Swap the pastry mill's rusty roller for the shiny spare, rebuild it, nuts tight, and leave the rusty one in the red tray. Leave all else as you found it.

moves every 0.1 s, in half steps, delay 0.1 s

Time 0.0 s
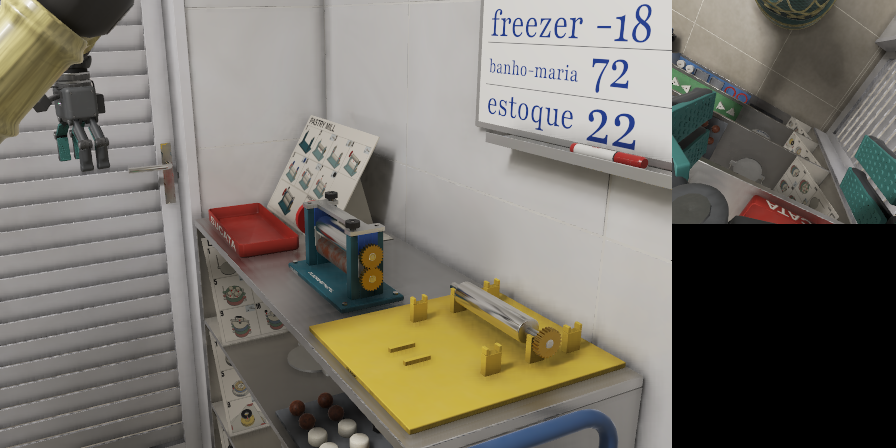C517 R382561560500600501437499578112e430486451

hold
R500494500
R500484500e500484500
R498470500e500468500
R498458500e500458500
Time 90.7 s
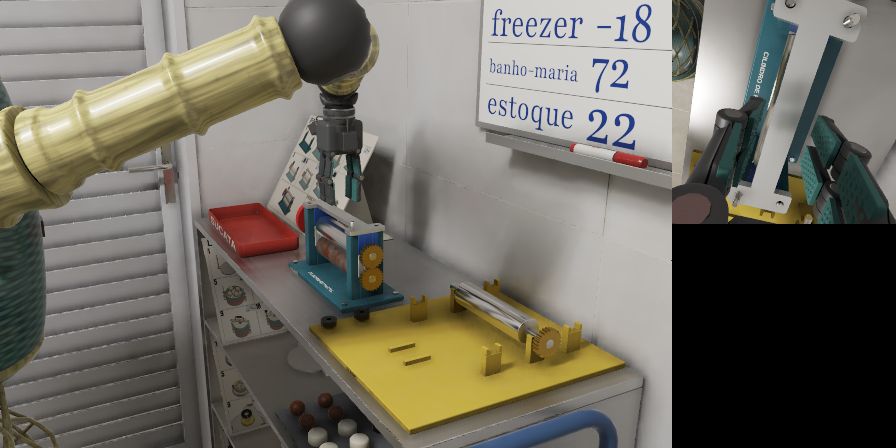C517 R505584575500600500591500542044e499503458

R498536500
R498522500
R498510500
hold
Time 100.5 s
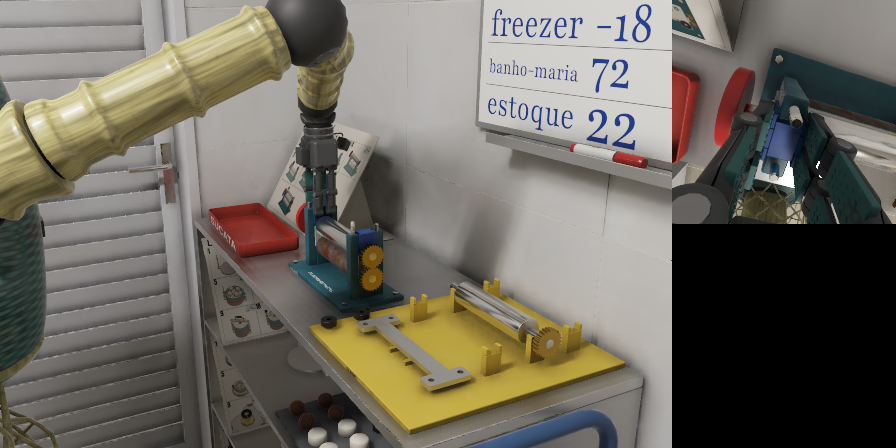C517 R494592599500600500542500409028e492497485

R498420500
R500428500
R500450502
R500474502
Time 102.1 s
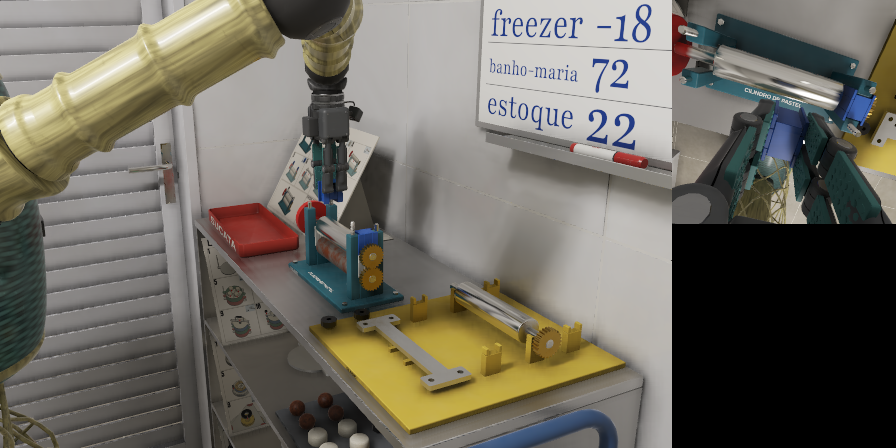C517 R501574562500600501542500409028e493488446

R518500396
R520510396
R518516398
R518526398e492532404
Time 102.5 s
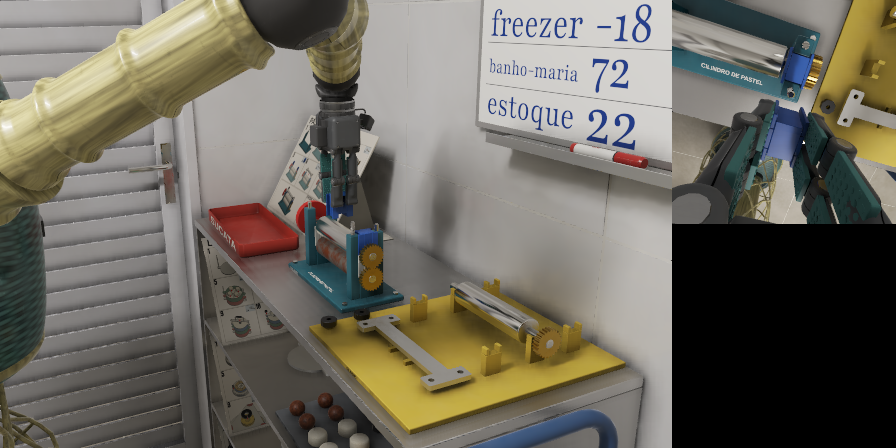C517 R505576540500600501542500409028e491491424

R518534402
R518542406
R516546410
R514548410
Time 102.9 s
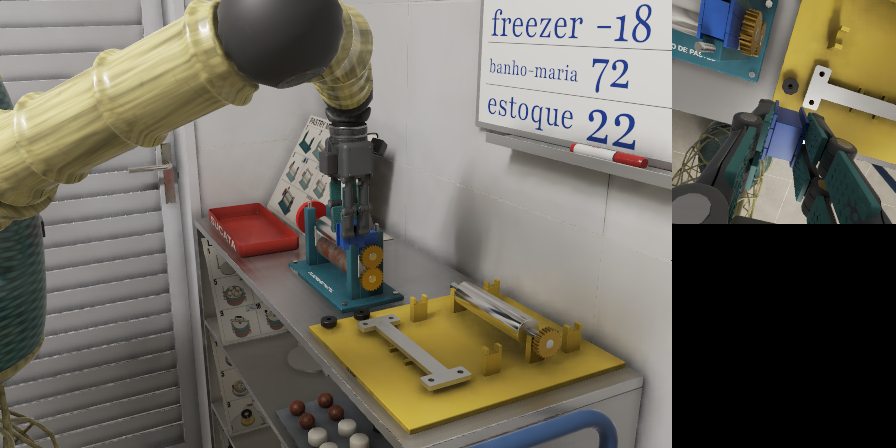C517 R509585519500600500542500409028e489499404

R514548410
R516548408
R516548408e473554418
R516546410
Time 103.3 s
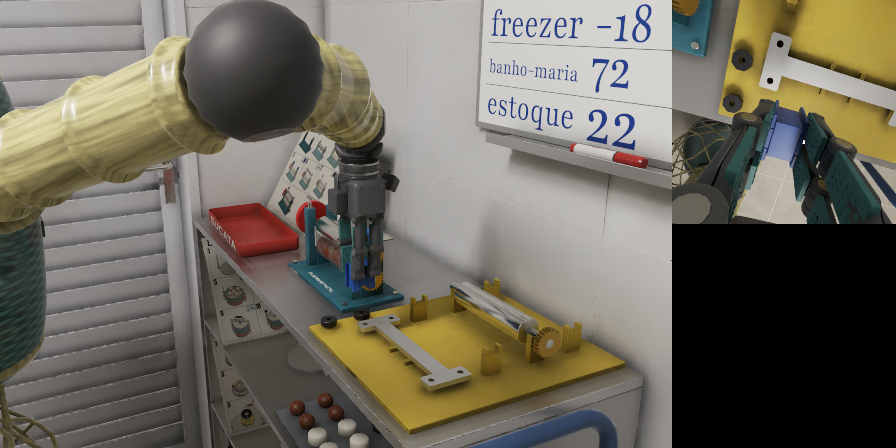C517 R513596499500600501542500409028e484510386

R516550410
R513554418
R511562430
R507564456
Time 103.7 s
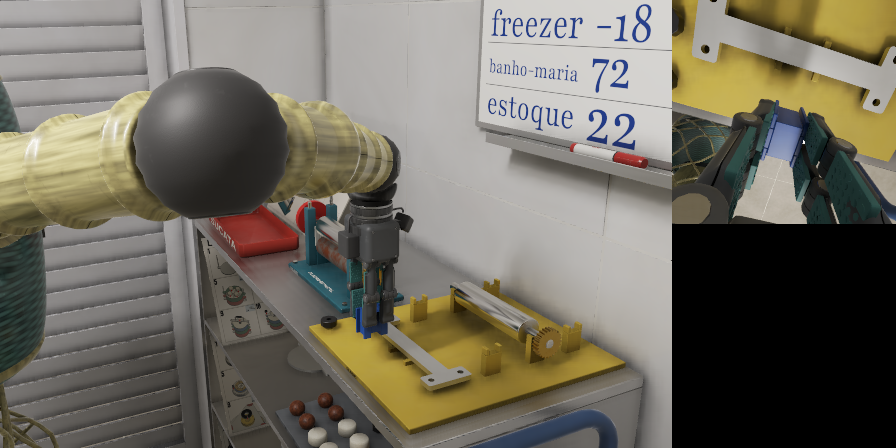C517 R516609480500600500542500409028e477522371

R502558484
R500544498
R500526502500500500500
R498510502
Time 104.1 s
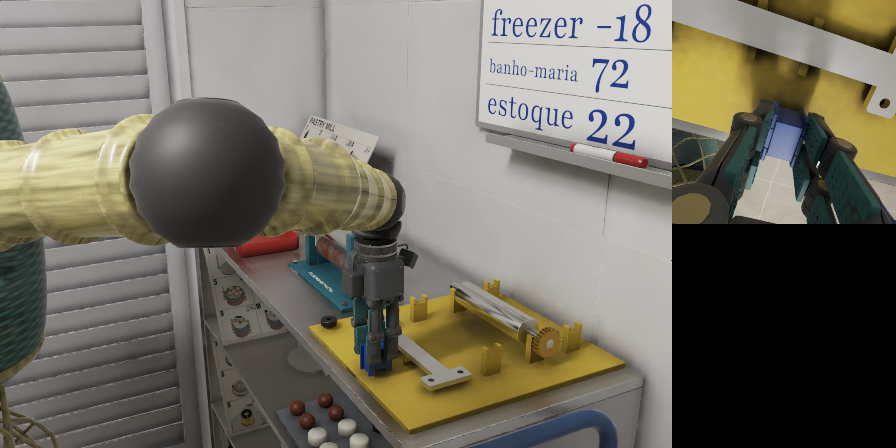C517 R517619478500600500542500409028e478524371

hold
hold
hold
R500502500500500500516
hold
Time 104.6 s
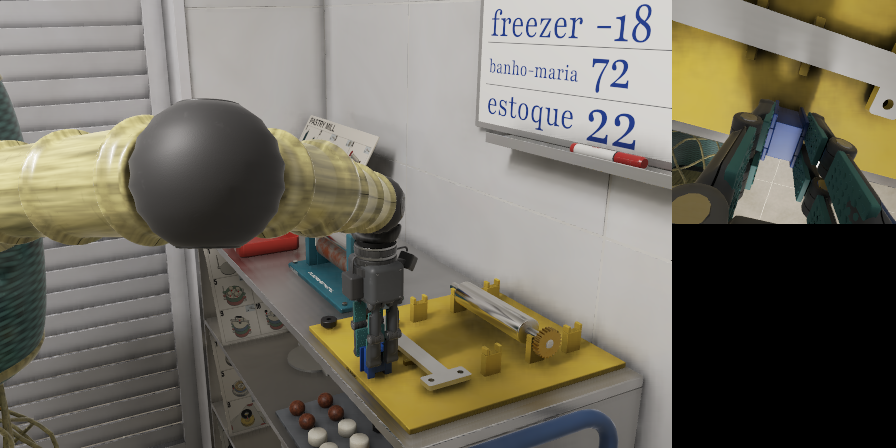C517 R516619478500600500542500409028e478524371

hold
R498500502
R498490502
R498472502
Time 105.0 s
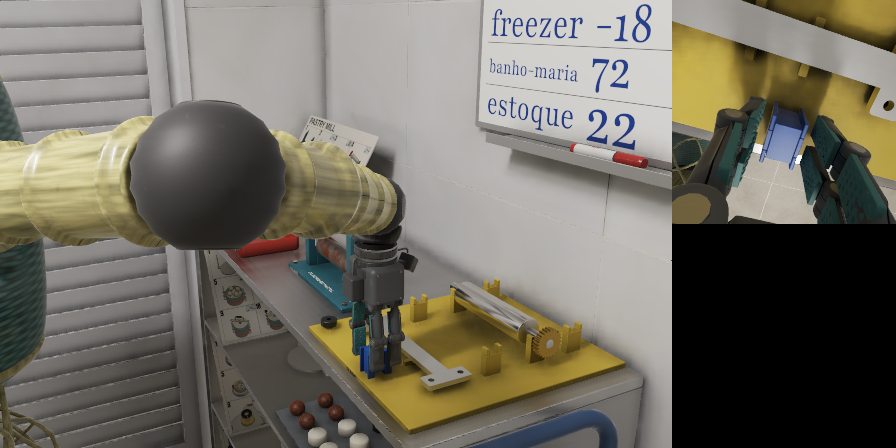C517 R516619478500600500542500409044e477524371

R500448508
R500428518
R499426542e513470528
R499442574
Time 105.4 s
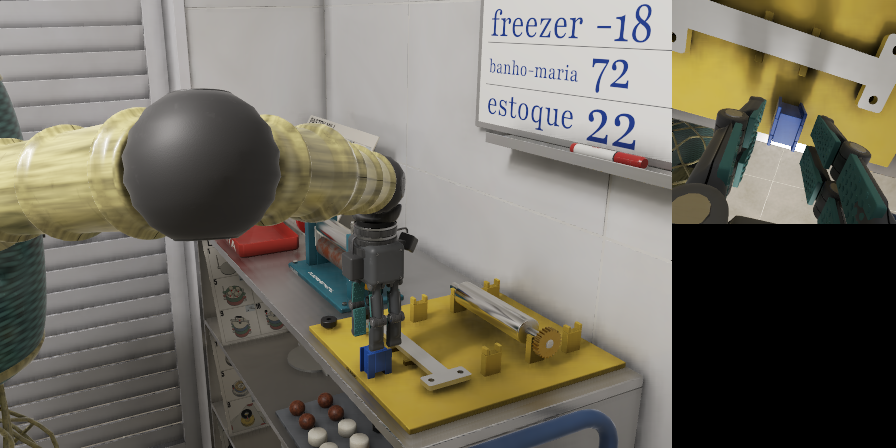C517 R516607481500600501542500409044e478520372

R500456596
R500460602
R498462600
R496460600
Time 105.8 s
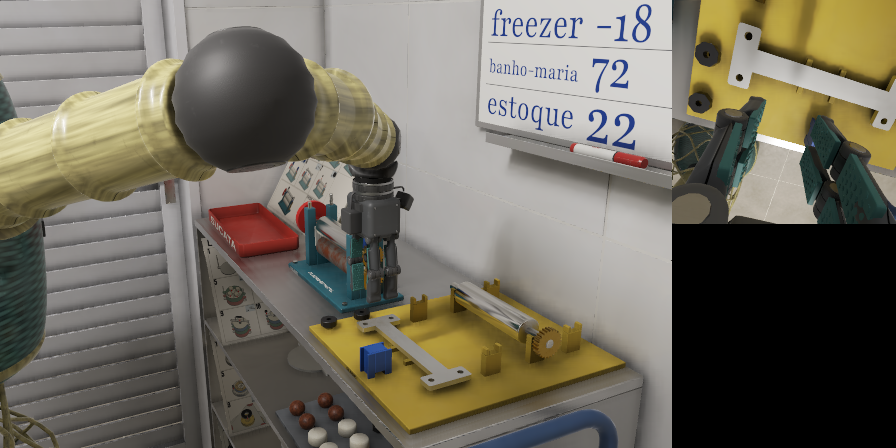C517 R517597501500600500542500409044e486508392

R498462602
R500462602
R500462600e522472590
R498462600e518474588
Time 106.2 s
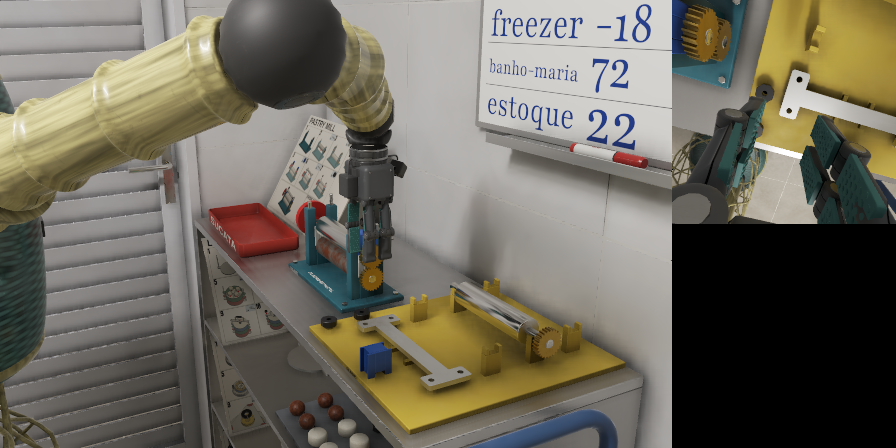C517 R516588523500600500542500409044e492499413

R498468600e516478590
R500476602
R500488588
R499500562
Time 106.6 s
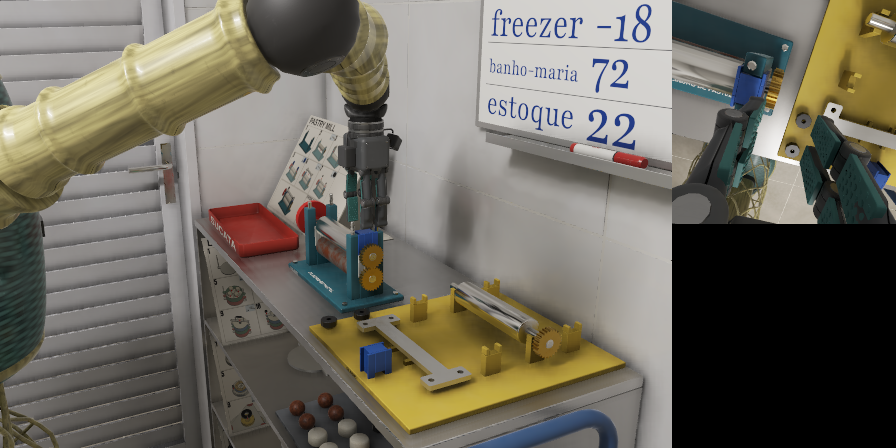C517 R516582545500600500542500409044e495495433

R499504534
R500504514
R500500502
hold
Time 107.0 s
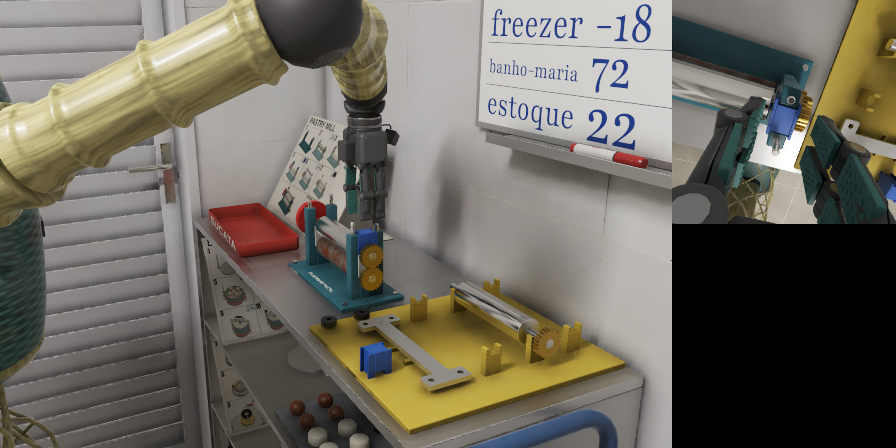C517 R516583551500600500542500409044e496495437

hold
hold
R500514500500502500500
R498528500
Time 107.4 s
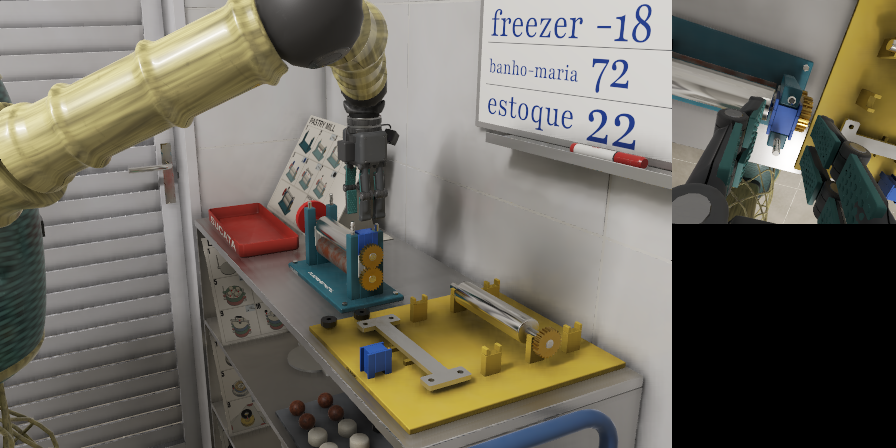C517 R516583551500600500542500409044e496496437

R498544500
R500550502
R500540500
R500524500
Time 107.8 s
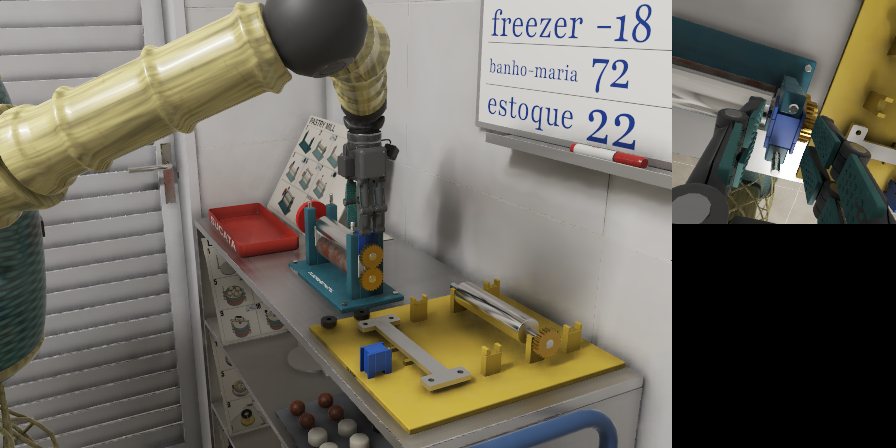C517 R516593551500600500541500409044e497499439

R498510500
hold
hold
R500498502500500500474
